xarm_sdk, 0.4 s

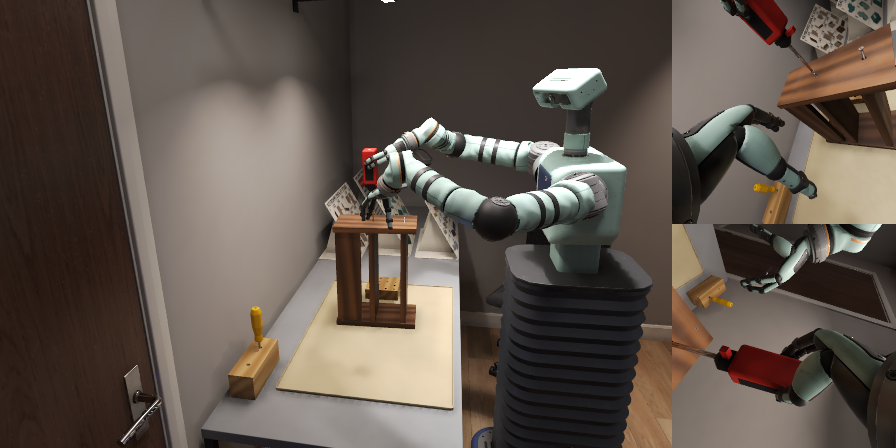R 575 15 535, 84 -18 -51, 29 95 13, 33, tips -4 18 102, 17 62 105, 3 66 105. L 537 195 411, 4 -4 -100, -77 64 -6, 81, tips 12 11 103, 18 -87 105, 4 -90 106. Base. Camera 358 1479 821, 22 -93 -31, -98 -21 -4
right.set_servo_cartesian([575.3, 14.6, 535.0, 165.8, 58.4, 151.1])
right.set_gripper_position(351)
right.move_thumb(-3.7, 18.0, 101.8)
right.move_index(17.3, 61.6, 104.9)
right.move_middle(2.7, 66.2, 105.1)
left.set_servo_cartesian([536.8, 194.8, 410.9, -176.8, -0.2, -129.7])
left.set_gripper_position(850)
left.move_thumb(12.3, 10.6, 103.1)
left.move_index(18.0, -87.5, 104.8)
left.move_middle(3.9, -89.7, 105.6)
base.move(0.0, 0.0, 0.0)

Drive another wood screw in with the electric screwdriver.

right.set_servo_cartesian([578.9, 11.1, 522.9, 168.4, 58.0, 152.8])
right.set_gripper_position(193)
right.move_thumb(19.0, 68.4, 71.0)
right.move_index(16.5, 24.3, 86.9)
right.move_middle(3.7, 41.6, 96.7)
left.set_servo_cartesian([538.2, 194.3, 410.6, -176.9, -0.2, -129.7])
left.move_thumb(12.4, 10.9, 103.5)
left.move_index(18.0, -89.4, 104.9)
left.move_middle(3.9, -89.9, 105.6)
base.move(0.0, -0.2, 0.0)
